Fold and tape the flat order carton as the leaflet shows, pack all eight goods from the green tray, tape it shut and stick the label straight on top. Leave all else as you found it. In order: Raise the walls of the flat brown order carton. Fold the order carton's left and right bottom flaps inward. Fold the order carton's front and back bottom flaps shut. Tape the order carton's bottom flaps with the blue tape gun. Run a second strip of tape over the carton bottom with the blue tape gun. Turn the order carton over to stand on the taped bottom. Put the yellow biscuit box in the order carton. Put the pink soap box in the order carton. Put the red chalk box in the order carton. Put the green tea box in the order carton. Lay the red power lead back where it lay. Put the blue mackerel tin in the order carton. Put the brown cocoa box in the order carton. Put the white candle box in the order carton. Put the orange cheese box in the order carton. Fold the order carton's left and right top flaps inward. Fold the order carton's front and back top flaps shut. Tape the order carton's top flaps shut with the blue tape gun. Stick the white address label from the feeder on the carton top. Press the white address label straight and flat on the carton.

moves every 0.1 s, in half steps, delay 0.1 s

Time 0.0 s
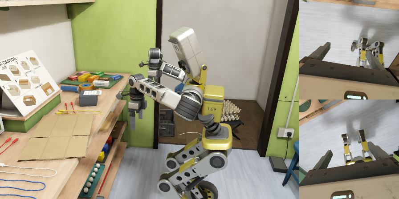C523 R501627594500600500526500597110e504604658 L480642515500600500526500597110e531598465

hold
R500496500 L500496500
R500488500e500488500 L500488500e500488500
R500478500e500478500 L500478500e500478500
R500470500e500468500 L500468500e500468500
R500460500e500462500 L500460500e500462500
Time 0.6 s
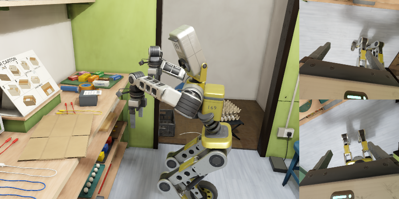C523 R501624594500600500526500597110e504602658 L480639515500600500526500597110e531595465

R500450500e501454498 L500450500e501454503
R500452500e501454498 L500452500e501456503
R500458500e500458500 L500458500e500460500
R500460500e500460500 L500462500e500460500
R500462500e500462500 L500464500e500460500
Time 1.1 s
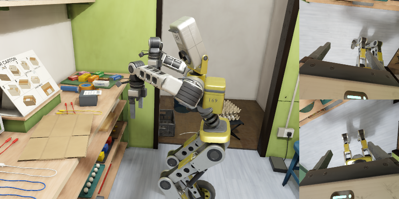C523 R501611594500600500526500597110e505590658 L480626515500600500526500597110e531584466

R500462500e500462500 L500462500e500460500
R500460500e500460500 L500458500e500460500
R500460500e500460500 L500460500e500460500
R500460500e500460500 L500460500e500460500
R500462500e500462500 L500462500e498462499
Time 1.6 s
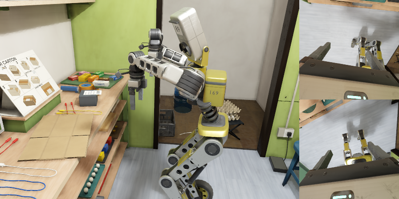C523 R501599594500600500526500597110e505577658 L480614515500600500526500597110e531570466

R500462500e500460500 L500462500e498462499
R500460500e500460500 L500462500e500460500
R500460500e500460500 L500460500e500460500
R500460500e500460500 L500458500e500460500
R500460500e500460500 L500460500e500460500
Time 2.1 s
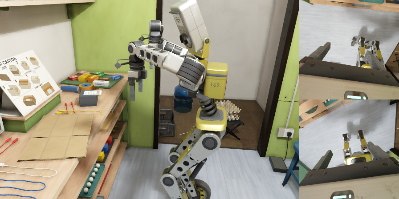C523 R501589594500600500526500597110e505568658 L480604515500600500526500597110e531562466

R500460500e500460500 L500462500e500460500
R500462500e500460500 L500462500e500460500
R500464500e499462502 L500464500e500462500
R500472500e499468502 L500470500e499466497
R500482500e499478502 L500482500e499476497
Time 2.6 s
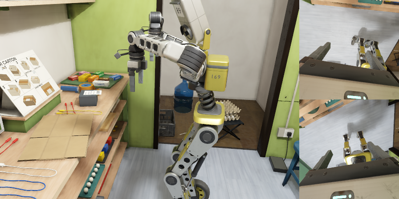C523 R501579594500600500526500597110e505557658 L480594515500600500526500597110e531551466

L500492500
L500498500
hold
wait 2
B500500501
B502500509
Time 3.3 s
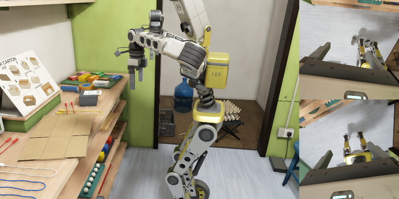C523 R501578594500600500526500597110e504555658 L480592515500600500526500597110e531548465

B504500524
B507500540
L501500498 B510501553
L501500498 B512501562
R499500497 B512501567
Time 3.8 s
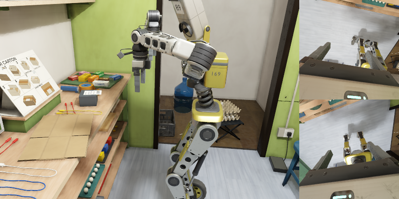C523 R497577585500600500513500599110e489555647 L487592504500600500513500599110e547548461

B512500566
B511500561
B509500551
B506501537
B503501521
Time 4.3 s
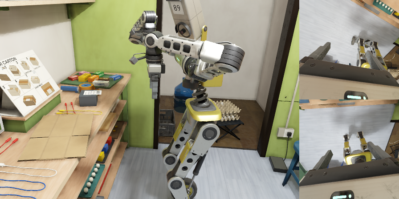C523 R493578570500600500492500600110e474554632 L500592490500600500492500600110e565548460

hold
R500500504 L499500502
hold
hold
hold
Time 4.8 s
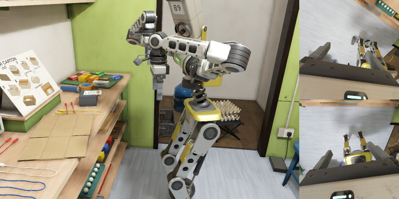C523 R493578568500600500488500599110e471555629 L502592487500600500488500599110e568548460

hold
L497500501502498501500
L492504502503494502500
L484508504506488506500
L475512507511482509500
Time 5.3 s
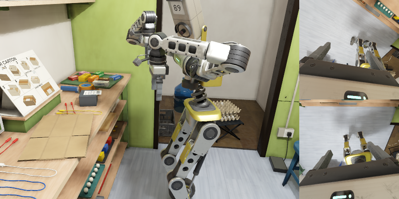C523 R493578568500600500488500599110e471555629 L501593487499600502485498599110e568548460

L467516509516476512500
L457520510521468512500
L448524514525462512500
L443526515530456512500e486540485
L435526516536450514500
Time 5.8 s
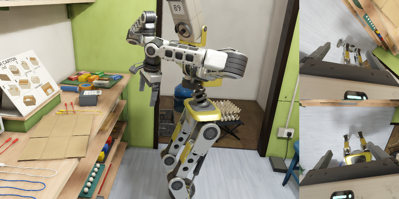C523 R493578568500600500488500599110e471555629 L490599491485597518458477588110e566553457

L431526516541444512500
L425526514545438510500
L420528514549434507500e482556487
L418530510555432504500
L415532507564430502500
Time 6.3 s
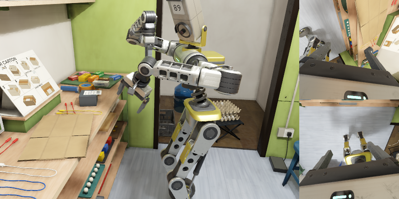C523 R493577568500600500488500599110e471554629 L468607495457579543422443527110e561570453

L415534504567430499500
L418536502572430495500
L423538497576430493500
L429542491579432490500
L435546488582434490500
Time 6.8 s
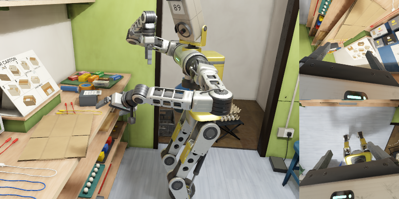C523 R493578568500600500488500599110e471554629 L449616495431552551428456447110e557586453

L442552488582438490500
L451556488584442491500
L459558488584444491500e492568523
L468560488583448492500
L477560492581454496500
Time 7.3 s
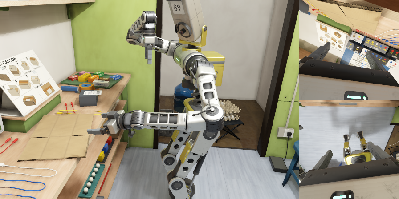C523 R493578568500600500488500599110e471554629 L435631492410525536470525408110e554605457

L487560495577458498500e497558529
L493558496574460499500e496546528
L500554500571466501500e497544529
L505554503565468503500e498544531
L509548505560472504500e498542531
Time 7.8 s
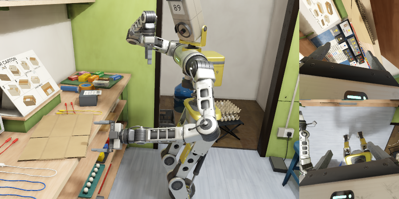C523 R493578568500600500488500599110e471555629 L432648491401507509502585448110e553623467

L510544506553476505500e499536530
L512540507547480506500e500532528
L511532509540482507500
L511526509534484506500e501522522
L511520509527488506500
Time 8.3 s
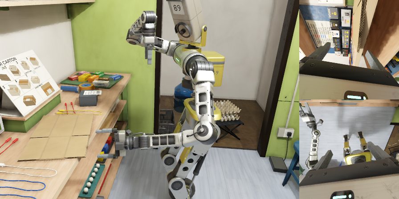C523 R493578568500600500488500599110e471555629 L435657493400502493503599486110e553630474

L508516507520492505500
L507512504514494504500e500506507
hold
hold
L500500500501500498500
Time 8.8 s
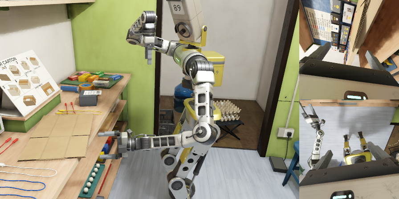C523 R493578568500600500488500599110e471555629 L437661494401500487500600500110e553633477

hold
R502504497498502496500 L500500500500500500500
R504508489495504493500
R506512482491508488500
R509518475487510483500
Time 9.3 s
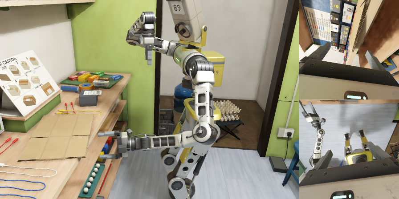C523 R493579566504600497490503599110e471556629 L437661494401500487500600500110e553633477

R512520470485512478500e492528509
R514522464483516474500
R513522457481520468500
R514522452478524462500e490546513
R516520449476528458500
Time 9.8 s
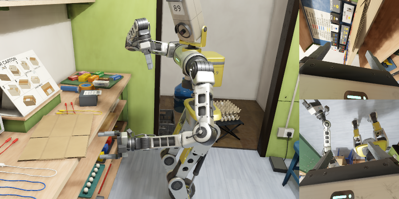C523 R497585555530592476512521597110e468567631 L437660494401500487500600500110e553633477

R516516444476532454500
R510512439476536449500e496564514
R504508437476538445500
R495506440477540440500e503572518
R485504438480544435500
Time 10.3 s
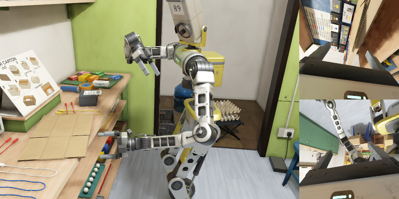C523 R499588538555561444555524580110e467585634 L437660494401500487500600500110e553633477

R472504440482548432500e513578521
R460508445481550429500
R447512451483552426500e524582526
R433522459484554424500
R420534470485554422500
